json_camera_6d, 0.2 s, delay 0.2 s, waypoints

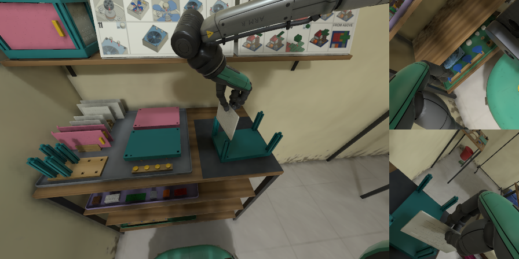R 104 -68 401, 9 71 70, 97 -23 11, 0, tips 15 39 124, 24 53 125, 7 54 125, -10 43 56, -22 42 50. L -260 653 487, -8 69 72, 0 72 -69, 96, tips 15 12 123, 21 -106 124, 4 -106 125, -13 -107 122, -28 -104 102. Base. Head -6 36. Camera 1279, 2 -71 -70
{"right": {"position": [0.104, -0.068, 0.401], "rotation": [-0.240, -0.664, 0.709, 0.967, -0.231, 0.111], "gripper": 0.000, "thumb": [0.015, 0.039, 0.124], "index": [0.024, 0.053, 0.125], "middle": [0.007, 0.054, 0.125], "ring": [-0.010, 0.043, 0.056], "little": [-0.022, 0.042, 0.050]}, "left": {"position": [-0.260, 0.653, 0.487], "rotation": [0.997, 0.053, 0.062, 0.005, 0.720, -0.694], "gripper": 0.096, "thumb": [0.015, 0.012, 0.123], "index": [0.021, -0.106, 0.124], "middle": [0.004, -0.106, 0.125], "ring": [-0.013, -0.107, 0.122], "little": [-0.028, -0.104, 0.102]}, "base": [0.000, 0.000, 0.000], "head": [-0.106, 0.629]}

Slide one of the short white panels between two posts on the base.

{"right": {"position": [0.107, -0.079, 0.425], "rotation": [-0.127, -0.675, 0.726, 0.988, -0.152, 0.031], "gripper": 0.000, "thumb": [0.017, 0.052, 0.119], "index": [0.022, 0.045, 0.122], "middle": [0.005, 0.048, 0.122], "ring": [-0.010, 0.042, 0.056], "little": [-0.021, 0.041, 0.051]}, "left": {"position": [-0.260, 0.652, 0.486], "rotation": [0.997, 0.053, 0.062, 0.005, 0.721, -0.693], "gripper": 0.096, "thumb": [0.015, 0.012, 0.123], "index": [0.021, -0.106, 0.124], "middle": [0.004, -0.106, 0.125], "ring": [-0.013, -0.107, 0.122], "little": [-0.028, -0.104, 0.102]}, "base": [0.000, 0.000, 0.000], "head": [-0.106, 0.628]}
